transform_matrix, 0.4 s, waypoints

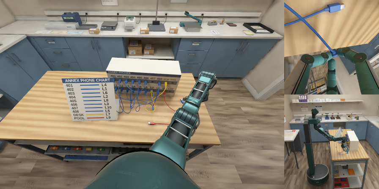R 586 -384 93, 48 -32 -82, 80 -23 56, 12, tips 0 -6 151, 17 10 155, -14 8 153. Base. Head 0 50. Camera 107 0 693, 64 0 -77, 0 -100 0
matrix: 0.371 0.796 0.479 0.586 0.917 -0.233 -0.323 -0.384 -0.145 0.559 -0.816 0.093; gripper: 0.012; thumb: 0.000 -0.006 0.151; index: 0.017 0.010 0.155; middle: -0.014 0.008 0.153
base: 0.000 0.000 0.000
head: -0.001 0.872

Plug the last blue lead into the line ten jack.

matrix: 0.141 0.688 0.712 0.603 0.959 -0.273 0.074 -0.341 0.245 0.672 -0.698 0.110; gripper: 0.000; thumb: 0.000 0.003 0.146; index: 0.002 0.002 0.148
